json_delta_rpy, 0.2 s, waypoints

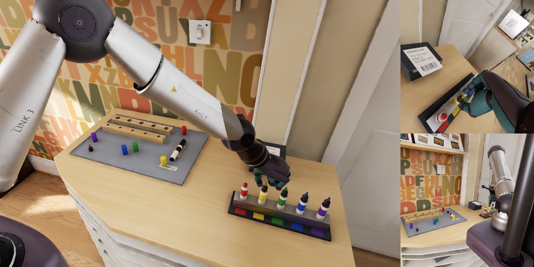R 512 -435 132, 9 4 -99, 38 -92 0, 11, tips 16 28 124, 16 63 126, 7 45 64, -10 43 57, -22 42 51. Base. Camera 18 -400 643, 76 26 -59, 32 -95 0

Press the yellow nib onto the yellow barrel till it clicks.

{"arm": {"position": {"x": 0.4, "y": 0.4, "z": 30.2}, "rotation": {"roll": 0.0, "pitch": 0.1, "yaw": 0.0}, "grip": 0.22, "thumb": {"thumb_x": -1.0, "thumb_y": -5.0, "thumb_z": 0.0}, "index": {"index_x": -1.0, "index_y": 8.0, "index_z": 0.0}, "middle": {"middle_x": 0.0, "middle_y": 0.0, "middle_z": 5.0}, "ring": {"ring_x": 0.0, "ring_y": -1.7, "ring_z": 3.7}, "little": {"little_x": 0.0, "little_y": -2.0, "little_z": 5.0}}, "base": {"forward": 0.0, "left": -0.2, "turn_left": 0.0}}
